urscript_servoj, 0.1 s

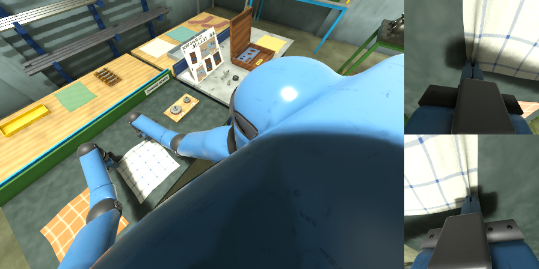R joints -9 34 55 0 -89 -81, 623 -127 14, 1 0 -100, 100 0 1, 3. L joints -10 34 55 0 -89 -80, 620 121 14, 0 0 -100, -100 0 0, 7. Torso joints 755. Base. Camera 73 -49 805, 34 -37 -87, -74 -67 0
servoj([-0.1625, 0.5904, 0.9630, -0.0020, -1.5465, -1.4051]) # right
rq_move(248) # right
servoj([-0.1734, 0.5909, 0.9623, -0.0019, -1.5540, -1.3980]) # left
rq_move(237) # left
set_torso([0.755])
set_base([0.000, 0.000, 0.0000])

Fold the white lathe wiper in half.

servoj([-0.1610, 0.5873, 0.9663, 0.0003, -1.5531, -1.4065]) # right
rq_move(240) # right
servoj([-0.1736, 0.5861, 0.9685, -0.0015, -1.5566, -1.3985]) # left
rq_move(241) # left
set_base([0.000, 0.000, 0.0003])
